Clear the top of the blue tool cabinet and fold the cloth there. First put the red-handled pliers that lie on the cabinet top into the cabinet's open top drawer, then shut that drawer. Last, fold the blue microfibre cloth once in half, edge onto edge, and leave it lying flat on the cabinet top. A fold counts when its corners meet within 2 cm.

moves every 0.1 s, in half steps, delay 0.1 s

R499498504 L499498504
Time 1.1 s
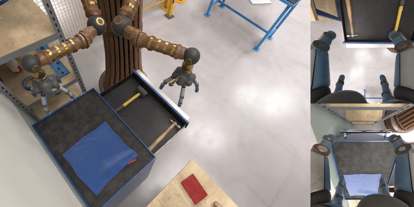C560 R378747389500600500600500496195t500390679i609500679m500609679r391500679e437686476 L562734405500600500400500504195t500610679i610500679m500390679r390500679e474672462

Le503490495
Le500476490
Le497466487
Le497466487
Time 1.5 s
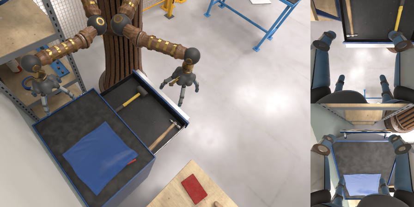C560 R378747390500600500600500496195t500390679i609500679m500609679r391500679e437686476 L562735405500600500400500504195t500610679i610500679m500390679r390500679e474670461

R502494498 L495492495498500500500e496470491
R515484487497500497500 L485482474493504496500e491478496
R530472474495500495500 L472470451489508493500e483484502
R544460461493498494500 L462458432484510490500e479482503
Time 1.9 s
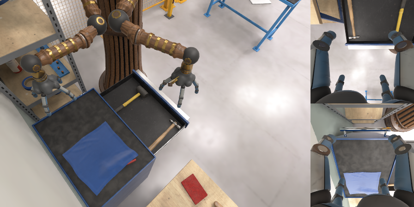C560 R381745387501600499600499496195t500390679i609500679m500609679r391500679e438685475 L560732401501600496400501506195t500610679i610500679m500390679r390500679e471663459

R550450452492498492500 L457450417480512489500e471456500
R554448451492498492500 L453448409478512489500e470440497
R554448451492500492500 L453446409478512489500e474434496
R556448451492498492500 L453446409478512489500e478434497
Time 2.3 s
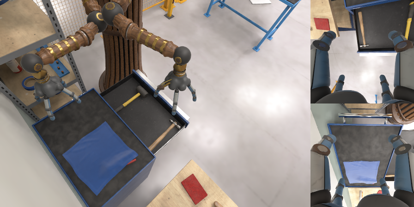C560 R393735376507600493600493498195t500390679i609500679m500609679r391500679e440677472 L551722381508598482402511514195t500610679i610500679m500390679r390500679e464654460

R556446451490498491500 L455446410476512490500e482440500
R554446451490500491500 L455446410476514488500e488448499
R554448451492498492500 L453448409476514488500e492456500
R555448449490498491500 L453446409476512488500e496462499
